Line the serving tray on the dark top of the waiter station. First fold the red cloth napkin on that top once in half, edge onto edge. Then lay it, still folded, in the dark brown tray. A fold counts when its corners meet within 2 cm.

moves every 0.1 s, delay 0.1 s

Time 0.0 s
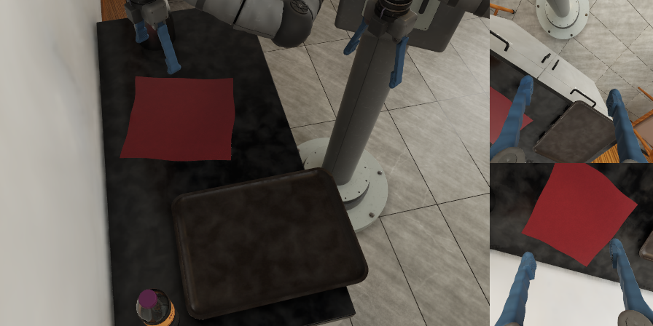C558 R445688444500600500565500424124e521653432 L572685430500600500565500424124e648626396

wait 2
R499499500
R498497501501499501500
R496494502501497502500
R495492502501496504500
R493489503502495505500e498504500
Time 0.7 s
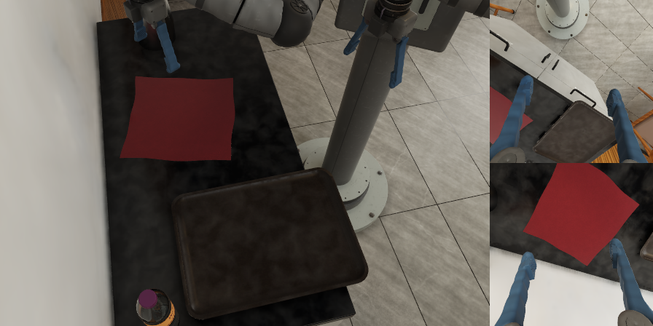C558 R443686445498600501567502425124e521653432 L572685430500600500565500424124e648626396

R492487503502494505500e497506500
R491484503503493506500e495506501
R490482504504492507500e496506501
R489479504505491508500e496506501
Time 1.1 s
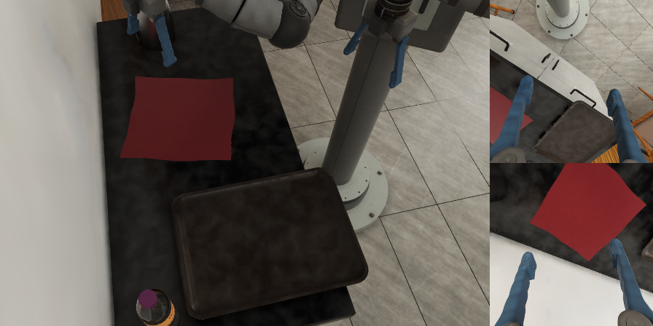C558 R441681446491599504572509431124e520655432 L572685430500600500565500424124e648626396

R489477504506490509500e496506501
R489474504507488510500e495507501
R489472503508487510500e495508501
R489469502510486511500e494509501
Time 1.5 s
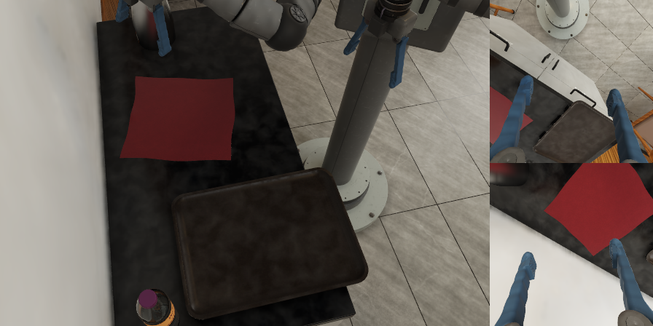C558 R437672447479597509579523443124e518657432 L572685430500600500565500424124e648626396

R490467501511485511500e494509501
R492465501513484511500e494510501
R494463499515483512500e493511502
R495461496517482512500e494512502
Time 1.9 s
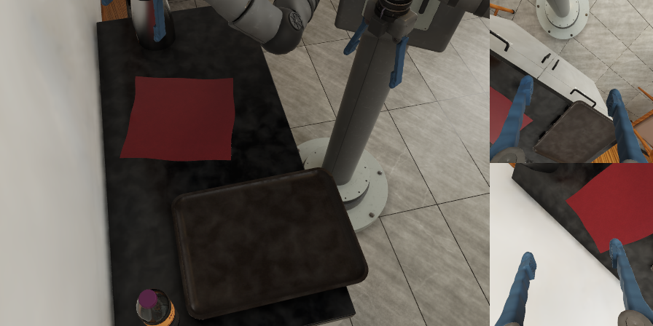C558 R433659447461590519584543466124e516660433 L572685430500600500565500424124e648626396

R498460493519481512500e493513502
R500460491521481511500e493513502
R503460488524481511500e493514502
R506461484526481511500e493515502
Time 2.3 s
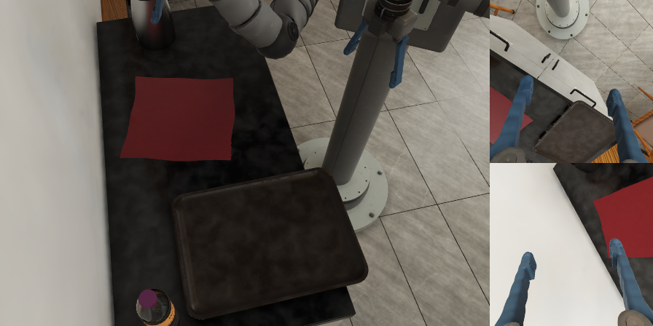C558 R434645444444577530581559498124e514664434 L572685430500600500565500424124e648626396

R510462481529480510500e493517503
R513464477531480510500e493518503
R516467473534481509500e493518504
R520471468536482508500e493519504
